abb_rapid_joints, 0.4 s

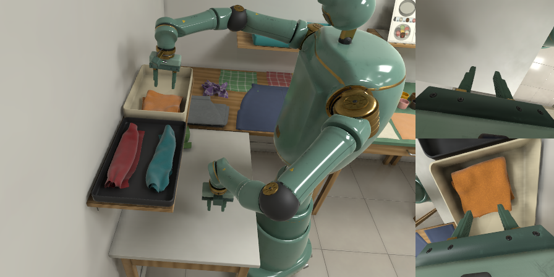R joints 102 10 -104 50 -106 100 -83, 598 -105 420, 7 4 -100, 100 0 7, 56. L joints 67 46 -107 102 83 -72 -5, 368 235 113, 0 0 -100, -100 0 0, 41. Torso joints 499. Base. Camera 423 851 1028, -1 -74 -68, -100 -4 5
T_ROB_R: MoveAbsJ [102.2,10.2,-103.6,49.8,-106.3,100.3,-82.6], vmax, fine, tool0;
T_ROB_R: g_MoveTo 56.2;
T_ROB_L: MoveAbsJ [66.6,46.3,-106.6,101.6,83.1,-71.7,-5.0], vmax, fine, tool0;
T_ROB_L: g_MoveTo 40.5;
Set_torso [499.0];
Set_base [0.0,0.0,0.0];

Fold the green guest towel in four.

T_ROB_R: MoveAbsJ [104.5,19.2,-102.5,69.6,-108.5,97.4,-70.5], vmax, fine, tool0;
Set_base [0.2,0.0,0.0];
